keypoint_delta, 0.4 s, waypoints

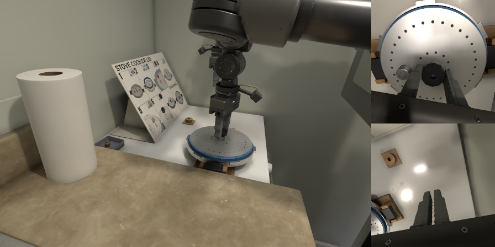R 144 231 917, 0 100 0, 38 0 92, 6. L 128 303 592, 0 100 1, -60 1 -80, 37. Base. Camera 391, 2 43 90, 100 -4 0

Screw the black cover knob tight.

R500500500498500496502500504 L499500500522500531480501469 B500500500
